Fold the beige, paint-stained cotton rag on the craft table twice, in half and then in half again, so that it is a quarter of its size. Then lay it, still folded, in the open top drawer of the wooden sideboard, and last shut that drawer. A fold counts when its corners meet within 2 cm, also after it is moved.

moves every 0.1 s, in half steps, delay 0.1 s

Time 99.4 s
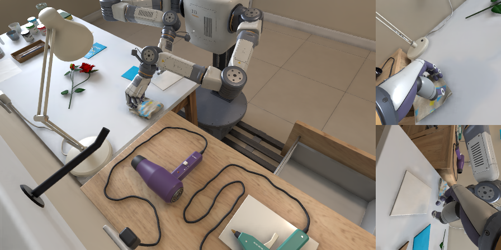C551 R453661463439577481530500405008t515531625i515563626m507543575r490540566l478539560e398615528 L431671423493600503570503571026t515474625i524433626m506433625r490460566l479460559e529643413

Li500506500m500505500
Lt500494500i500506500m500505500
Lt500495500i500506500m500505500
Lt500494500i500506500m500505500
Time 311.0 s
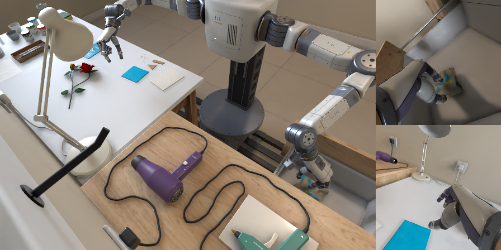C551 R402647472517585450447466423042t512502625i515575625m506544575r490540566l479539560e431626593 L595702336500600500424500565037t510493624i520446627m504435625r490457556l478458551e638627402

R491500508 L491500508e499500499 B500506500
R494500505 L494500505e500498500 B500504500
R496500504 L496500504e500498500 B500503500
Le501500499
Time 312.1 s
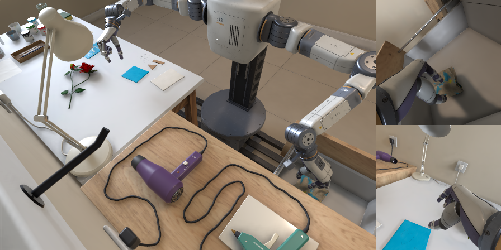C551 R402647472517585450447466423042t512502625i515575625m506544575r490540566l479539560e434626592 L595702336500600500424500565037t510493624i520446627m504435625r490457556l478458551e639627400

Re501478501 Le493480496
Re503472503 Le492476494
Re501472501 Le492474494
Re501468501 Le490470493
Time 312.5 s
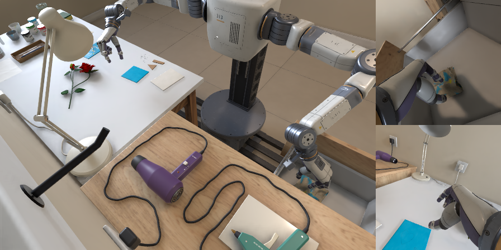C551 R402647472517585451447466423042t512502625i515575625m506544575r490540566l479539560e434623592 L595702336500600500424500565037t510493624i520446627m504435625r490457556l478458551e638624399

R500502500e501464501 Le489468491
Re500462500 Le486466491
Re500462500 Le485466490
Re499462499 Le485468490
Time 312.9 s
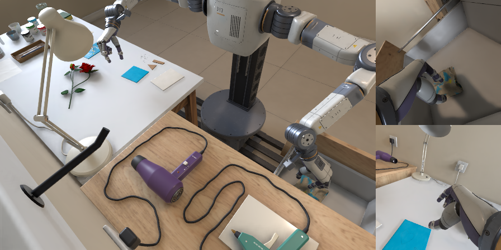C551 R402647472517585450447466423042t512502625i515575625m506544575r490540566l479539560e434615592 L595702336500600500424500565037t510493624i520446627m504435625r490457556l478458551e636617397

Re499462499 Le485468490
Re497462497 Le483468491
R500500500e497462497 Le482468490
Re497464497 Le483470491
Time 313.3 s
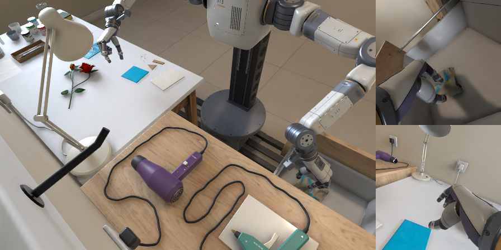C551 R402647472517585450447466423042t512502625i515575625m506544575r490540566l479539560e434607592 L595702336500600500424500565037t510493624i520446627m504435625r490457556l478458551e633610395

R500500500e497470497 Le485476492
Re497476497 Le489482494
Re497482497 L500498500e492486497
R500498500 Le494488497
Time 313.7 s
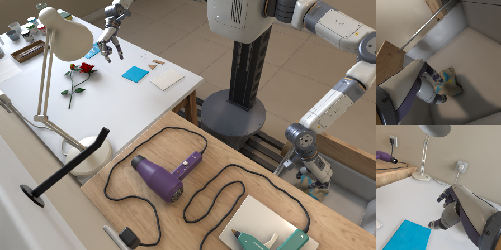C551 R402647472517585451447466423042t512502625i515575625m506544575r490540566l479539560e433601591 L595702336500600500424500565037t510493624i520446627m504435625r490457556l478458551e629605393

hold
hold
hold
hold
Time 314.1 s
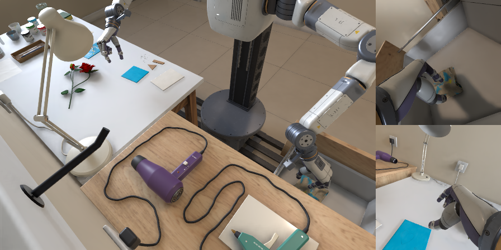C551 R402647472517585450447466423042t512502625i515575625m506544575r490540566l479539560e433599591 L595702336500600500424500565037t510493624i520446627m504435625r490457556l478458551e629604393

Lt502488500m500503500
Lm500505498
Lt502489500m500505498
Lt501491500m501505498
Lt501492500m501505498
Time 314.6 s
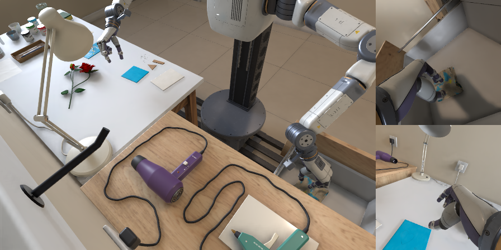C551 R402647472517585450447466423042t512502625i515575625m506544575r490540566l479539560e433599591 L595702336500600500424500565023t512481624i520446627m504440623r490457556l478458551e629604393

Lm500505498
Lm500505498
Lm500505498
Lm500505498
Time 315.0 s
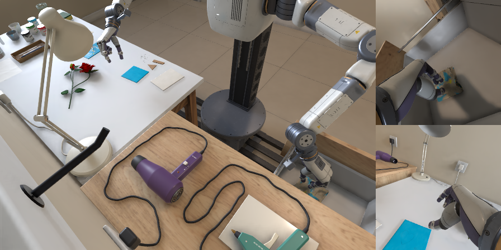C551 R402647472517585450447466423042t512502625i515575625m506544575r490540566l479539560e433599591 L595702336500600500424500565013t513474624i520446627m505446621r490457556l478458551e629604393

Lm500505497
Lm500505497
Lm500505497
Lm500504497
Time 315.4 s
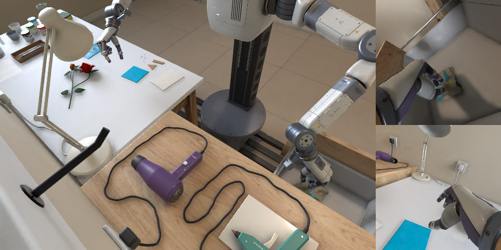C551 R402647472517585450447466423042t512502625i515575625m506544575r490540566l479539560e433599591 L595702336500600500424500565009t513474624i520446627m505453618r490457556l478458551e629604393

Lm500504497
Lm500504497
Lm501504497
Lm500504497
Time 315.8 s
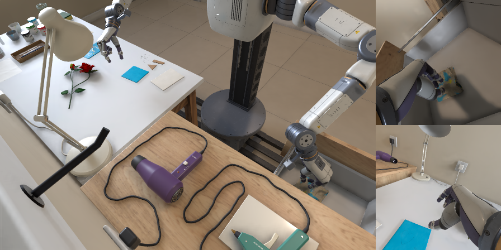C551 R402647472517585450447466423042t512502625i515575625m506544575r490540566l479539560e433599591 L595702336500600500424500565007t513474624i520446627m505458614r490457556l478458551e629604393

Lm500504497
Lm500504497
Lm500504496
Lm500504496
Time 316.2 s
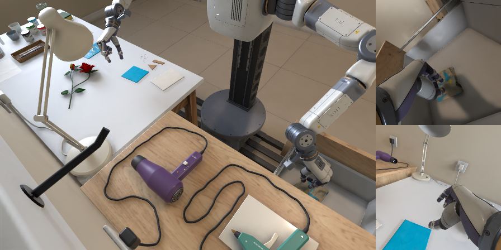C551 R402647472517585450447466423042t512502625i515575625m506544575r490540566l479539560e433599591 L595702336500600500424500565004t513474624i520446627m505463610r490457556l478458551e629604393

Lm500504496
Lm500503496
Lm500503496
Lm500503496
Lt502496500i502494500m500486512r501502507l501502506
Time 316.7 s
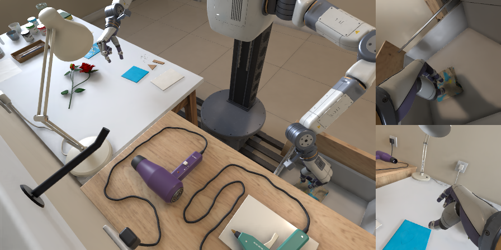C551 R402647472517585450447466423042t512502625i515575625m506544575r490540566l479539560e433599591 L595702336500600500424500565003t513474625i520446627m505467605r490457556l478458551e629604393

L499500501501506501500t502506500i503480499m501463519
L498502504504512502500m501463518r500501506
L500504506507518504500i501491497m501474508
L498504504508524506500i501494499r500500502l500500502
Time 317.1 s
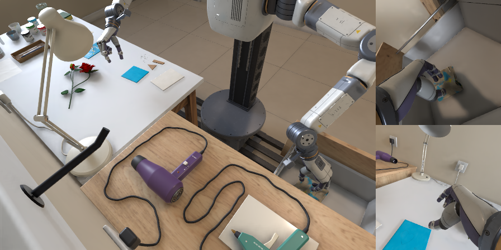C551 R402647472517585450447466423042t512502625i515575625m506544575r490540566l479539560e433599591 L594702337499600502428498570033t515479625i523429626m506432624r490459563l479460557e630603393

L498504507510528505500r500500502
L498506507510530505500r500500502l500500502
L497506508510532507500r500500502
L498506507511532509500
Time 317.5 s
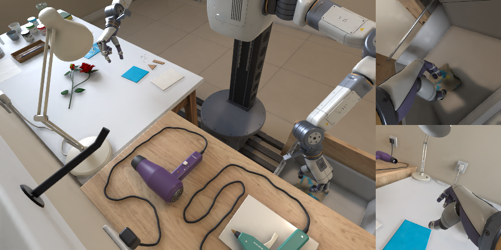C551 R402647472517585450447466423042t512502625i515575625m506544575r490540566l479539560e433599591 L594703338496599510445490583039t515481625i524426626m506426625r490459565l478461559e634603396

L498506507511530506500
L498506507511530506500
L497506508511528506500
L498504507508526506500
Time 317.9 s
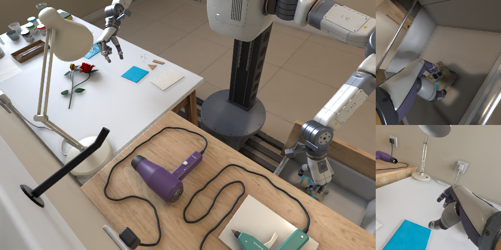C551 R402647472517585450447466423042t512502625i515575625m506544575r490540566l479539560e433599591 L593704340495598519466480592040t515481625i524426626m506426625r490459566l478460559e637602398

L498502504507522504500
L500502503506516503500
L499502501503510503500
L499502501501506501500
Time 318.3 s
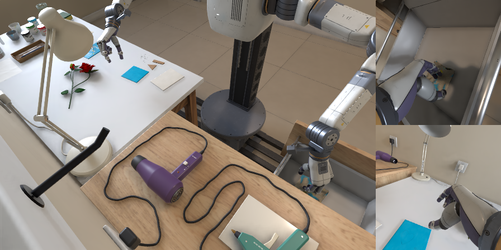C551 R402647472517585450447466423042t512502625i515575625m506544575r490540566l479539560e433599591 L593705342495597525480475595040t515481625i524426626m506426625r490459566l478460559e639602400

hold
hold
L500514500
L500528500
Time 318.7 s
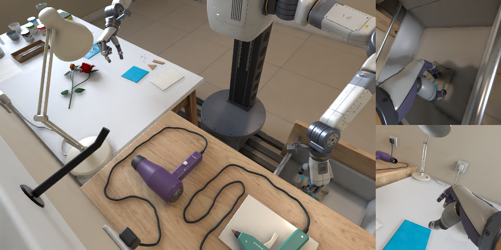C551 R402647472517585450447466423042t512502625i515575625m506544575r490540566l479539560e433599591 L593705342495597525482474595040t515481625i524426626m506426625r490459566l478460559e639602400

L501534501
L500528500e485502490
L500520500e485500490
L500512500
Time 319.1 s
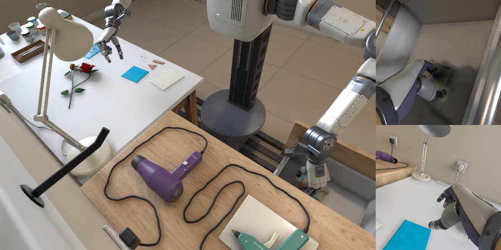C551 R402647472517585451447466423042t512502625i515575625m506544575r490540566l479539560e433599591 L593712342495597525482474595040t515481625i524426626m506426625r490459566l478460559e636604398

L500508500
L500506500
hold
hold
L499504496500496500500i500499500
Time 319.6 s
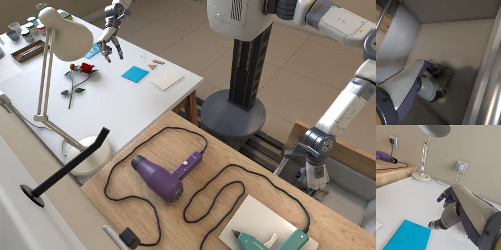C551 R402647472517585450447466423042t512502625i515575625m506544575r490540566l479539560e433599591 L593713342495597525482475595039t515481625i524426626m506426625r490459566l478460559e634604397

L499502490500492500500
L495502483503490500500i500498500
L495502477503486500500i500497500m500499501
L492502471500484500500
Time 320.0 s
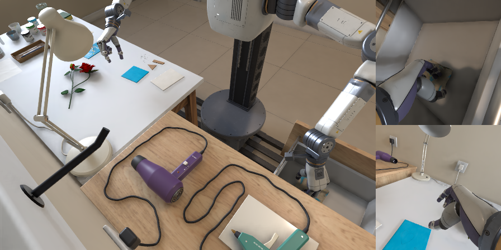C551 R402647472517585450447466423042t512502625i515575625m506544575r490540566l479539560e433599591 L593713340494597525477474594039t515481625i524427625m506426625r490459566l478460559e633604396

L494502467500482500500
L494502467500482500500i500497500
L494502470500482500500
L494502473500484500500
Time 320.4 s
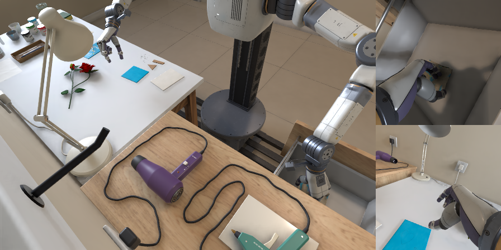C551 R402647472517585450447466423042t512502625i515575625m506544575r490540566l479539560e433599591 L591713333491597524466474590039t515481625i523426625m506427625r490459566l478460559e628606393

L495502477500486500500i501497501m501498500
L496502484500490500500
L499502490500494500500m501498500
hold
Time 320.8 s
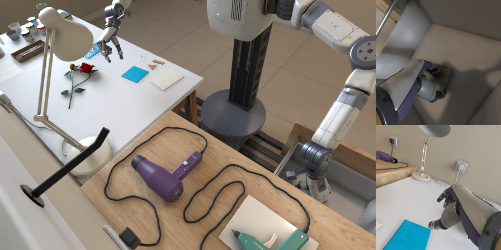C551 R402647472517585450447466423042t512502625i515575625m506544575r490540566l479539560e433599591 L590713329488597523457474586040t515481625i524426625m507426625r490459566l478460559e624607391

hold
hold
L500494500m499499501
L501484499
L504476496499506499500i500499500m499500500
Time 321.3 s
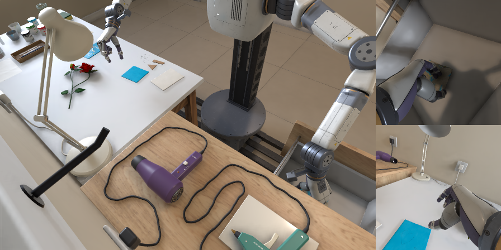C551 R402647472517585450447466423042t512502625i515575625m506544575r490540566l479539560e433599591 L590713328488597523456474586041t515481625i524425626m507425625r490459566l478460559e623607391

L510470493496512498500i500502500
L520470486490520498500
L528476480487528498500m500501500
L533484477486534497500
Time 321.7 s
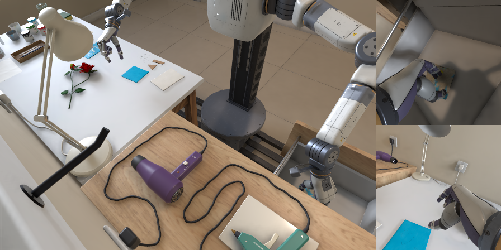C551 R402647472517585450447466423042t512502625i515575625m506544575r490540566l479539560e433599591 L592707326491598520463478590041t515481625i524425626m506425625r490459566l478460559e628605393

L536492474486534497500
L539500474483534497500
L540504473483534497500
L535504478489528497500
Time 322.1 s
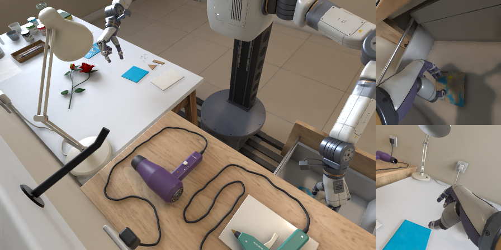C551 R402647472517585450447466423042t512502625i515575625m506544575r490540566l479539560e433599591 L600705321497599511486489598040t515481625i524426626m506426625r490459566l478460559e633604396

L523502484493518498500
L512502492494510500500
hold
hold
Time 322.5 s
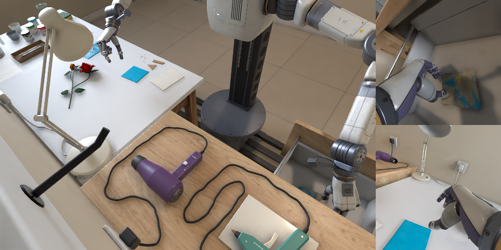C551 R402647472517585450447466423042t512502625i515575625m506544575r490540566l479539560e433599591 L605706317500600505502495600040t515481625i524426626m506426625r490459566l478460559e635604397

hold
hold
Lt500501500i497507500m498507500
Li498505501m497507501
Li498505501m499511496
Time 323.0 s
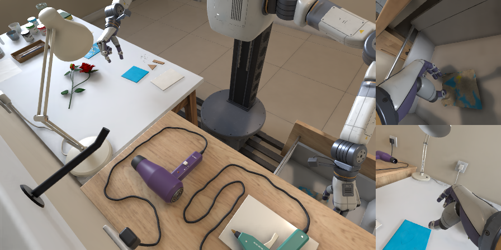C551 R402647472517585450447466423042t512502625i515575625m506544575r490540566l479539560e433599591 L606706317500600504502496600037t515481625i522429626m505429626r490459566l478460559e635605397

Li499506500m501511496
Li499508499m501511495
Li500508499m500510495
Li500505499m500510494
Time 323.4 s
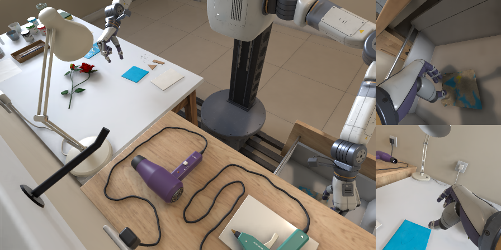C551 R402647472517585450447466423042t512502625i515575625m506544575r490540566l479539560e433599591 L605706317500600504502496600026t515481625i521437626m505443621r490459566l478460559e635605397

Lm500510494
Lm501509494
Lm501509493
Lm500508493
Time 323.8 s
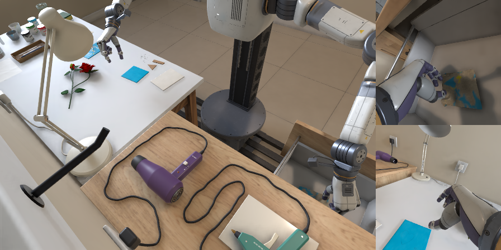C551 R402647472517585450447466423042t512502625i515575625m506544575r490540566l479539560e433599591 L605706317500600504502496600018t515481625i521441625m505455613r490459566l478460559e635605397

Lm499508492
Li500508498m500505494
Li499511496m500507492
Li499511496m501506492
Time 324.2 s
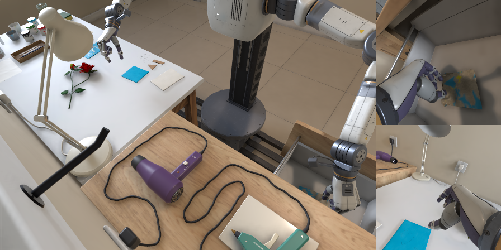C551 R402647472517585450447466423042t512502625i515575625m506544575r490540566l479539560e433599591 L605706317500600504502496600012t515481625i521445624m505464604r490459566l478460559e635605397

Li499507497m501506492
Li500504498m500503493
Lm500502495
Lm500501496
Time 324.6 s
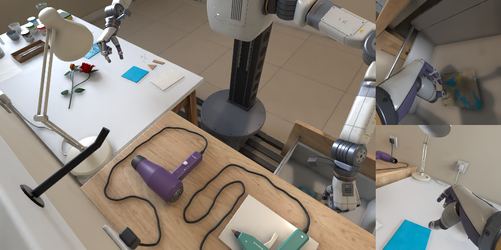C551 R402647472517585450447466423042t512502625i515575625m506544575r490540566l479539560e433599591 L605706317500600504502496600004t515482625i520454620m505471594r490459566l478460559e635605397

Lm500500496
hold
Lm500499497
Lm500499497
Lm500499497
Lm500499496
L501502499499500499500m500499496e495498494
L500512492495502491500m500499497e483500491
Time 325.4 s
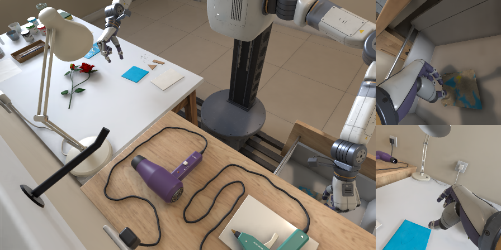C551 R402647472517585450447466423042t512502625i515575625m506544575r490540566l479539560e433599591 L605706317500600504502496600004t515482625i520455620m505470585r490459566l478460559e635605397

L498522486488504484500m500499497
L500530486485504481500m500499497
R500502500 L499530487485504484500m500499497
L500524492490502490500m500499497
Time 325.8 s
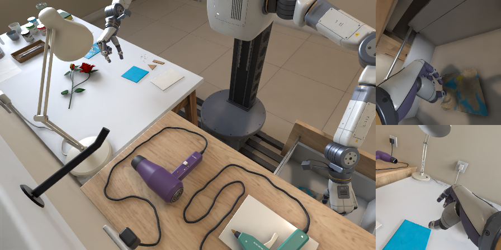C551 R402647472517585451447466423042t512502625i515575625m506544575r490540566l479539560e433598591 L606710314510600497504502600005t515482625i520455620m505469581r490459566l478460559e631607395

L502520496m500499497
L500516497m500499497
L500512497m500498497
L500508500m500498497
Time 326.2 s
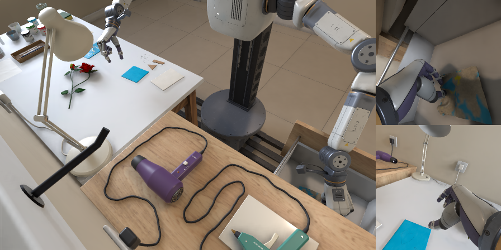C551 R402647472517585451447466423042t512502625i515575625m506544575r490540566l479539560e433598591 L606714313514599493505506600006t515482625i520455620m505467577r490459566l478460559e628610393

Lm500498497
hold
hold
Li500489505
hold
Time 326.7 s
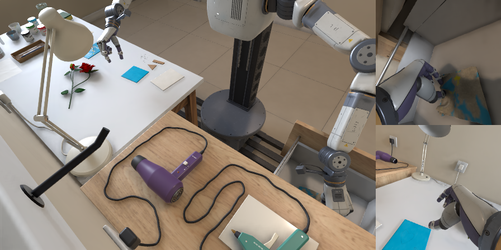C551 R402647472517585450447466423042t512502625i515575625m506544575r490540566l479539560e433598591 L606714313514599493505506600007t514482624i520454620m505465573r490459566l478460559e627610393

Li500490504
Li501493502
hold
hold
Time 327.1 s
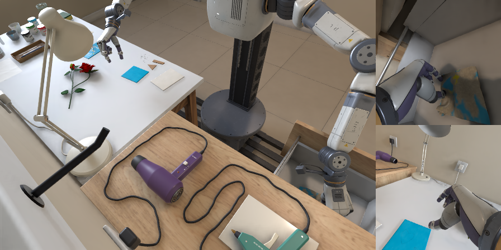C551 R402647473517585450447466423042t512502625i515575625m506544575r490540566l479539560e433598591 L606714313514599493505506600013t514482624i521443625m505465573r490459566l478460559e627610393

Li500497500
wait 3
Li500494500
hold
hold
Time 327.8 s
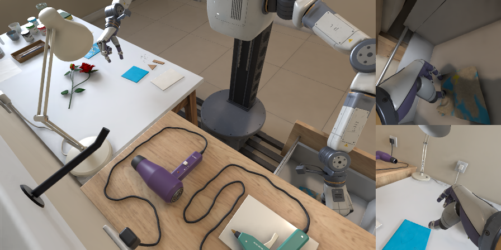C551 R402647472517585450447466423042t512502625i515575625m506544575r490540566l479539560e433598591 L606714313514599493505506600015t514482624i521439625m505465573r490459566l478460559e627610393

hold
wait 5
L500498500
L501486501
L503474500
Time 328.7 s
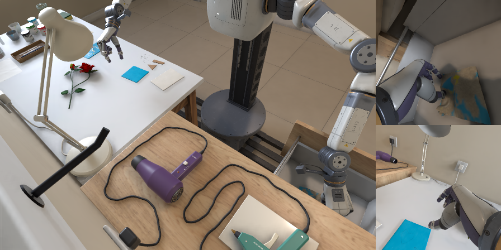C551 R402647472517585450447466423042t512502625i515575625m506544575r490540566l479539560e433598591 L606714313514599493505506600017t514482624i521434625m505465573r490459566l478460559e627610393

L501460501
L504444510503500503500
L506432521505500506500
L507434540508500506500
